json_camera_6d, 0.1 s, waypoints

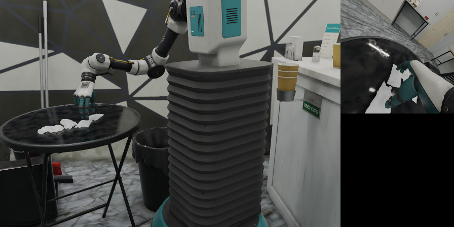R -360 -4 1348, 1 96 27, -10 27 -96, 92, tips 15 -7 125, 24 100 125, 6 101 125, -10 40 66, -21 39 59. Base. Camera 1119, -1 -96 -29
{"arm": {"position": [-0.360, -0.004, 1.348], "rotation": [0.995, 0.016, -0.099, -0.100, 0.269, -0.958], "gripper": 0.092, "thumb": [0.015, -0.007, 0.125], "index": [0.024, 0.100, 0.125], "middle": [0.006, 0.101, 0.125], "ring": [-0.010, 0.040, 0.066], "little": [-0.021, 0.039, 0.059]}, "base": [0.000, 0.000, 0.000]}

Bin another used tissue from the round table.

{"arm": {"position": [-0.359, 0.021, 1.356], "rotation": [0.995, 0.017, -0.099, -0.100, 0.270, -0.958], "gripper": 0.093, "thumb": [0.015, -0.007, 0.124], "index": [0.023, 0.100, 0.125], "middle": [0.006, 0.101, 0.126], "ring": [-0.010, 0.041, 0.066], "little": [-0.021, 0.039, 0.059]}, "base": [0.000, 0.000, 0.001]}
